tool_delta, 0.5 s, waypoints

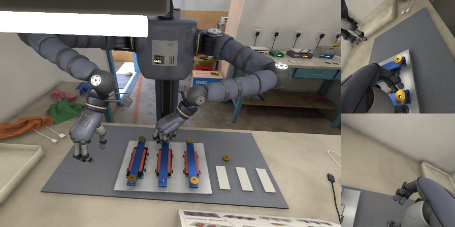R -231 409 337, 0 100 -1, -44 -1 -90, 38, tips 15 20 124, 23 73 125, 7 73 125, -10 40 66, -22 39 60. L -9 471 460, 0 100 0, 96 0 28, 31, tips 15 -23 124, 24 -69 125, 6 -69 125, -10 -40 66, -21 -39 60. Base. Camera 533, 1 60 80, 100 -2 0

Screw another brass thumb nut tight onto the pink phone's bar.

R500500500t500500500i500501500m501500500r500500500l500500500 L499500500500500514475t500492500i500508500m500505500r500500500l500500500 B500500500
